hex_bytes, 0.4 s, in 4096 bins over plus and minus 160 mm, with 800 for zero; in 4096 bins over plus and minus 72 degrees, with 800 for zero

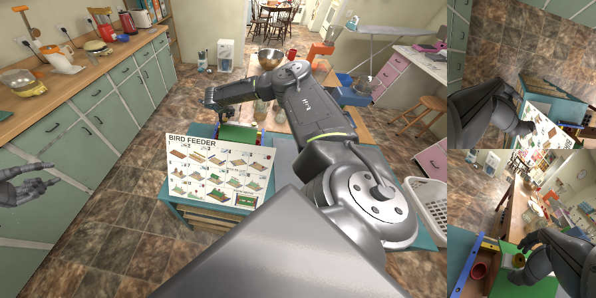R 8 513 596, 0 100 0, 59 0 81, 42, tips 13 12 104, 20 67 105, 5 67 105, -8 34 55, -18 33 49. L -423 327 177, 60 40 69, 32 -91 25, 25, tips 13 -13 105, 13 -66 106, 6 -37 62, -8 -34 56, -18 -33 50. Base. Head -35 52. Camera 682, 0 79 61, 100 0 0

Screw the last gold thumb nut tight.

7ED7EF8068018043967AE8008008008008008008008008008008008008008008007FB803801800800800AF4800800800800800800800800800800800800800800800800800800800800
